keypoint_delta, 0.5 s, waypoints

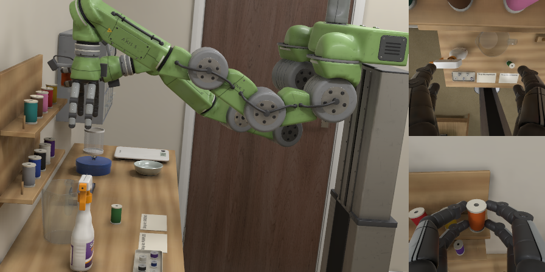R -357 235 1672, -96 26 -6, -6 0 100, 25, tips 18 -21 146, 18 20 146, -18 20 146, -18 -21 146. L -266 300 1439, 0 100 0, -7 0 100, 126, tips 18 74 147, 18 -74 147, -18 -74 147, -18 74 147. Camera 645, 2 22 98, 100 -9 0

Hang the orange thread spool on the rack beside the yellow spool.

R474504498499498514501498485t500508497i500488496m500488497r500511497 L500500500
